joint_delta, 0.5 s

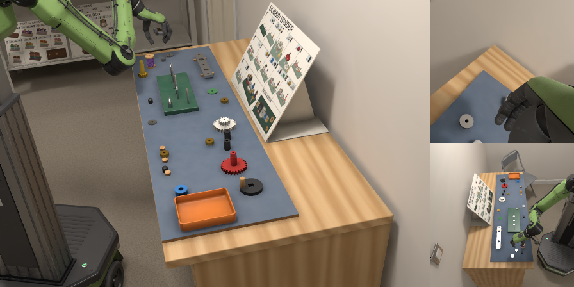R joints 13 34 114 -111 62, 467 -402 98, 0 -2 -100, 41 -91 2, 34, tips 15 23 124, 24 71 125, 6 72 125, -10 40 66. Torso joints 700. Base. Camera -1214 -975 780, 81 19 -55, 18 -98 -6

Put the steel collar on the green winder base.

R462485435610499501t500500500i500500500m500500500r500500501 B500500500
